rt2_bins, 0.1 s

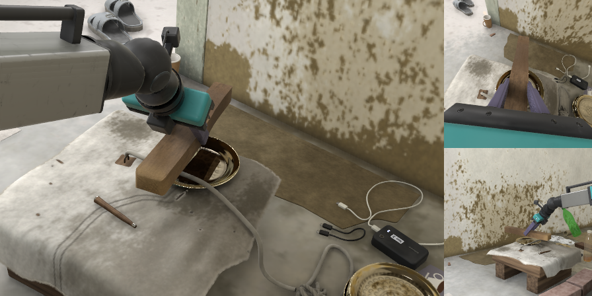R 122 -833 257, 20 -61 -77, -95 -31 0, 45. Camera -399 -211 800, 48 -66 -58, -78 -63 8

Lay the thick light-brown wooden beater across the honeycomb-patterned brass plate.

0 125 128 123 128 128 128 185
